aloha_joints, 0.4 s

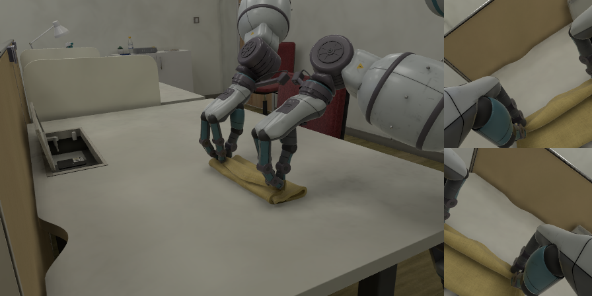R joints -36 123 33 113 33 -35 90, 723 -333 42, 5 0 -100, 100 5 5, 0, tips 21 46 153, 30 64 155, 5 63 154. L joints 76 12 -62 103 9 -97 66, 713 -131 48, 6 0 -100, -100 -5 -6, 0, tips 22 -45 154, 31 -62 155, 7 -59 154. Torso joints 399. Camera 1118 439 339, -43 -85 -31, -88 47 -4
[1.319, 0.204, -1.089, 1.797, 0.162, -1.686, 1.147, 0.00, 0.022, -0.045, 0.154, 0.031, -0.062, 0.155, 0.007, -0.059, 0.154, -0.634, 2.155, 0.577, 1.965, 0.573, -0.614, 1.563, 0.00, 0.021, 0.046, 0.153, 0.030, 0.064, 0.155, 0.005, 0.063, 0.154, 0.399]

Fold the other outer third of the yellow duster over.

[1.310, 0.205, -1.090, 1.839, 0.155, -1.722, 1.153, 0.37, 0.021, -0.024, 0.153, 0.030, -0.092, 0.154, 0.006, -0.091, 0.154, -0.606, 2.123, 0.564, 2.011, 0.567, -0.637, 1.554, 0.35, 0.022, 0.024, 0.153, 0.029, 0.090, 0.155, 0.006, 0.089, 0.154, 0.399]
